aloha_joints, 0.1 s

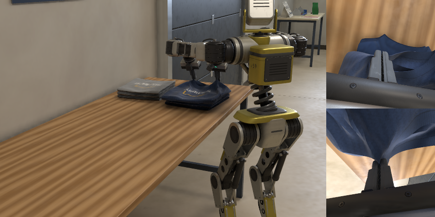R joints 94 9 -105 84 -108 87 -58, 512 -43 913, 34 -27 -90, 69 72 4, 3. L joints 88 20 -97 60 -81 56 -8, 622 64 913, 27 -35 -90, -72 -69 5, 1. Torso joints 403. Base. Camera -1638 1088 1457, 90 -33 -29, -34 -94 -1
[1.529, 0.350, -1.700, 1.053, -1.421, 0.985, -0.133, 0.01, 1.637, 0.156, -1.839, 1.475, -1.893, 1.515, -1.005, 0.03, 0.403, 0.000, 0.000, 0.000]

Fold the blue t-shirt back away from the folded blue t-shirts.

[1.533, 0.371, -1.697, 1.082, -1.421, 0.980, -0.136, 0.02, 1.642, 0.149, -1.841, 1.481, -1.895, 1.524, -0.995, 0.03, 0.403, 0.000, 0.000, 0.000]
